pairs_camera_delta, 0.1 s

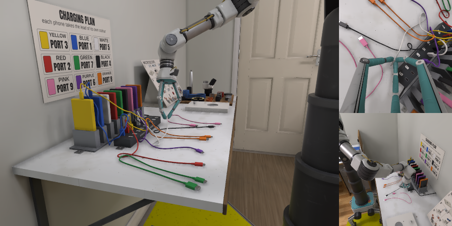R -17 15 922, -3 99 -10, -100 -2 2, 0, tips 0 -12 197, 4 2 198, -3 2 199. Base. Camera 286, -2 -97 -25

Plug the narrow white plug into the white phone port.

position x=+0 y=+1 z=+0 rotation rx=+2.2 ry=+11.9 rz=+0.0 grip=+54 thumb thumb_x=+0 thumb_y=+30 thumb_z=-13 index index_x=-39 index_y=-22 index_z=-25 middle middle_x=+40 middle_y=-23 middle_z=-26 | base forward=+0 left=+0 turn_left=+0.0
